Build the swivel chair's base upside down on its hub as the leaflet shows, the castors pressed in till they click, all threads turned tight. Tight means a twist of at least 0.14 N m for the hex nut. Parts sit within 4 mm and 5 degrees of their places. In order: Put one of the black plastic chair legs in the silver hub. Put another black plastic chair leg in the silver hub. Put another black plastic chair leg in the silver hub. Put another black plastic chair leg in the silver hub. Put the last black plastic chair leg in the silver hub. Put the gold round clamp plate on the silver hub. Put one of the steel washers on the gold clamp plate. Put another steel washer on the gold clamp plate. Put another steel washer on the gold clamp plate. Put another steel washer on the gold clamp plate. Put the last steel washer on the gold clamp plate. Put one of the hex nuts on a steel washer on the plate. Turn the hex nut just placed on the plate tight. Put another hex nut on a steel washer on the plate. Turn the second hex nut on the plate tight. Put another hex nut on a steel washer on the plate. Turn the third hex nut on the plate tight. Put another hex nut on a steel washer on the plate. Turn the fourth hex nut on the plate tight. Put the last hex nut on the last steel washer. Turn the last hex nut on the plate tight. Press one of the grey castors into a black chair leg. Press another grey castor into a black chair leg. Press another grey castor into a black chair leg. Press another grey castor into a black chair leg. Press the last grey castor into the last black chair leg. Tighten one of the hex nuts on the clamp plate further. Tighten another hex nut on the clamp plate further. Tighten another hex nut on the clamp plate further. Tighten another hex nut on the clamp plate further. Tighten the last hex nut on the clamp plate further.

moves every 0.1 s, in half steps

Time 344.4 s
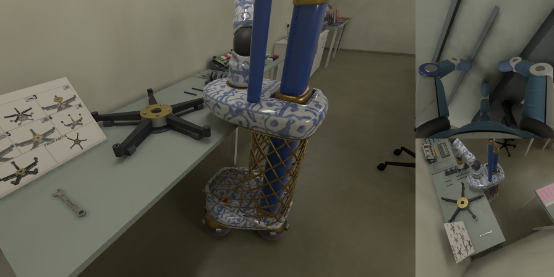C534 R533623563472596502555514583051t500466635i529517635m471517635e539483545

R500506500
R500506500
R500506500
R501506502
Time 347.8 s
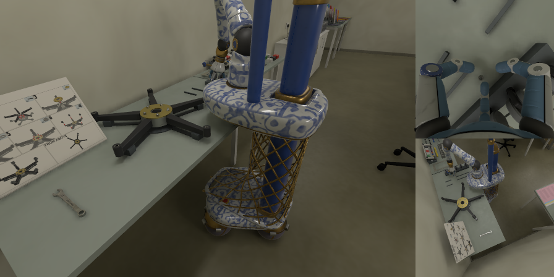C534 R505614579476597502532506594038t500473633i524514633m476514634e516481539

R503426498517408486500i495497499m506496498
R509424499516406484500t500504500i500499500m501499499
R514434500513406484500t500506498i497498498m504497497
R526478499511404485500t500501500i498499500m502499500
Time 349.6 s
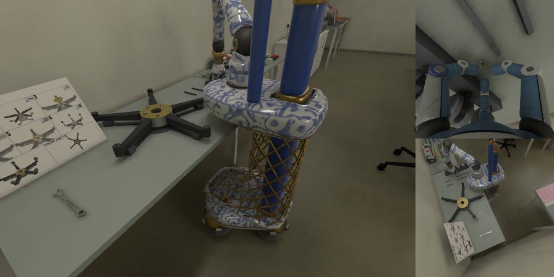C534 R513620578500600500402500522023t500480633i517510632m483509632e516484542

R508520497500498500500
R509532496
R504532499
R502528499
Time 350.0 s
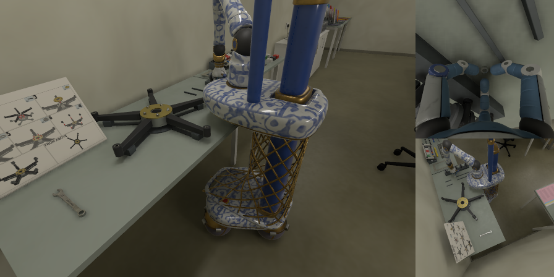C534 R514626578500600499402500521023t500480633i517510632m483509632e517488546

R500524500
R500518500
R500510500502498499500
R502504499t500506500i500499503m504498500
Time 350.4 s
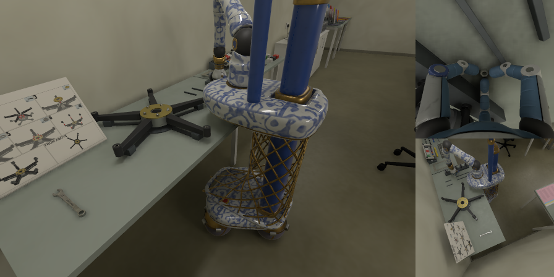C534 R514628578499600499402500521021t500480633i514510629m483509632e517489547

R500500497
Rt500506500i500498503m504498500
Rt500505500i499497502m504498500
R502502499t500504500i498497501m504498500
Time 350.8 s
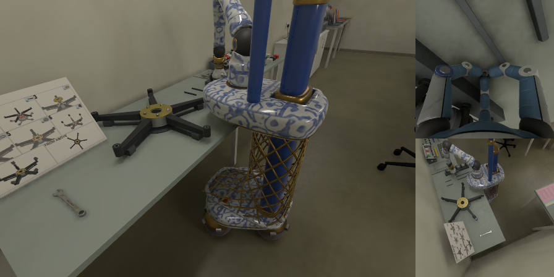C534 R514627578500600500402500521013t500487633i513510631m487508632e517489547

Rt500504500i498496501m504497500
Rt500505500i497496501m504497500
R502502499t500501499i500497499m501499499
R502502499t500502498i498496497m504498497
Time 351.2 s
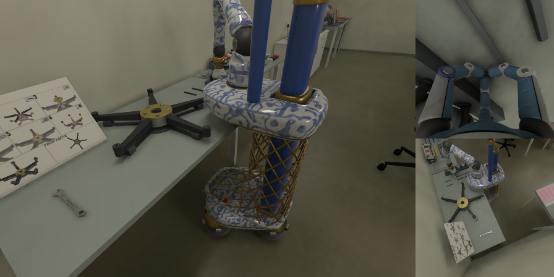C534 R514627578500600500402500521008t500490634i511509633m490506634e517489546

R502502499500500500500t500503497i497495496m505497496
hold
hold
R500482500500496500500i496495497
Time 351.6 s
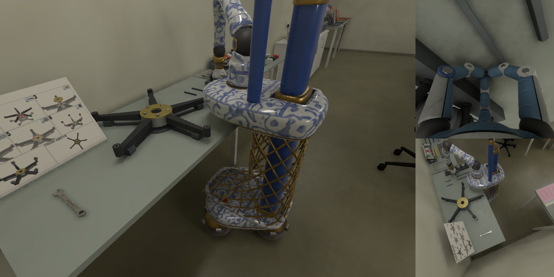C534 R514627578500600500402500521007t500490632i511509632m490506633e517489546

R498464494500488500500
R484452474500464500500i496497497m504498497
R468450452500438500500t500502498i496499497m503498497
R455456434499420498500
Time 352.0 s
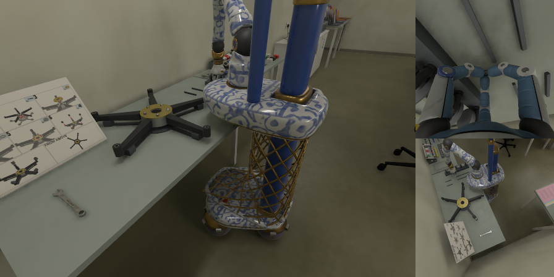C534 R511618573500600500400500496007t500490633i512507632m490506632e518481540

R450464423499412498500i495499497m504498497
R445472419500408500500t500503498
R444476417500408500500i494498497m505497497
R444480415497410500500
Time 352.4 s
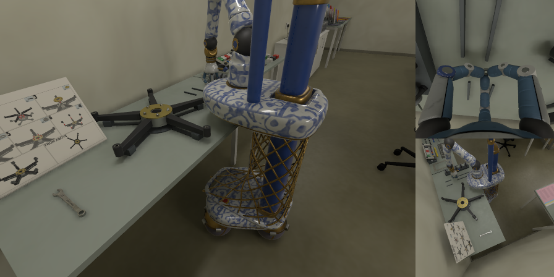C534 R499612556500600501424501436007t500490632i512507632m490506632e515473529

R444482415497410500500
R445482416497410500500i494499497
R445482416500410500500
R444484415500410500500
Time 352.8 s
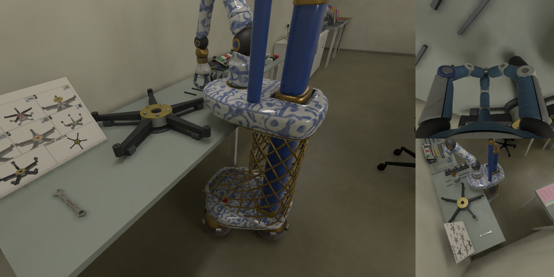C534 R488608538500600501479501402003t500492631i509508631m492505631e511469520

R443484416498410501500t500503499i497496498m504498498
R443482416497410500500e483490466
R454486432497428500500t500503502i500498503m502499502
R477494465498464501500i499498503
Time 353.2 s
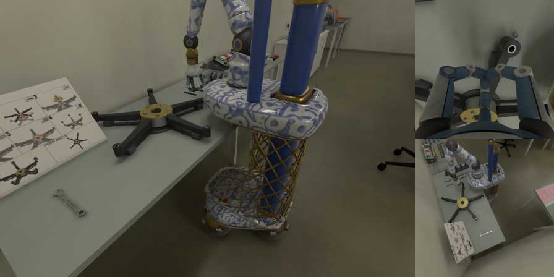C534 R476604521501600501540500408000t500493632i508505631m493504631e507466512

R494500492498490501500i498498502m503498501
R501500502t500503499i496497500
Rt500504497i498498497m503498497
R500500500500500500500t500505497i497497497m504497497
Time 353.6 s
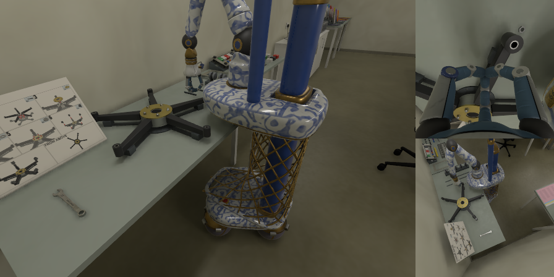C534 R476604520500600500544500410000t500493634i507505634m493504634e507466513

hold
Rm504497497 B497499500
B489495500
B478489500
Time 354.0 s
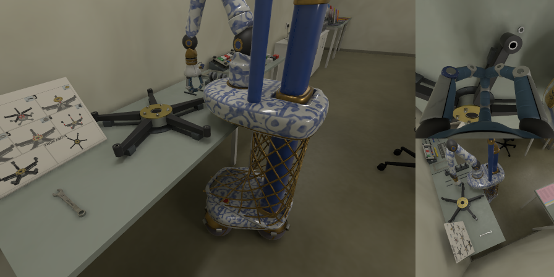C534 R477604520500600500545500411000t500494634i507505633m494504634e508466512

Rt500504497 B467484500
Rm504498497 B459481500
Rt500503497 B453479500
B451477500
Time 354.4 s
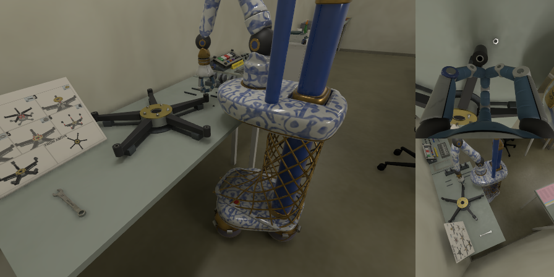C534 R492604517500600500545500411000t500494634i507505633m494505633e526466509

Ri497498498 B453477500
Rm503498497 B457480500
B464484500
B474488500
